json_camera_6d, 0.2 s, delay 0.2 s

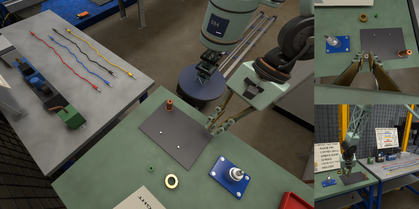R 209 82 545, -33 68 66, -60 -69 41, 17. Camera 588, 0 -53 -85
{"arm": {"position": [0.209, 0.082, 0.545], "rotation": [-0.731, 0.256, -0.633, -0.597, -0.689, 0.411], "gripper": 0.017}}

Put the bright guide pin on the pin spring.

{"arm": {"position": [0.238, 0.133, 0.463], "rotation": [-0.660, 0.328, -0.676, -0.691, -0.619, 0.374], "gripper": 0.012}}
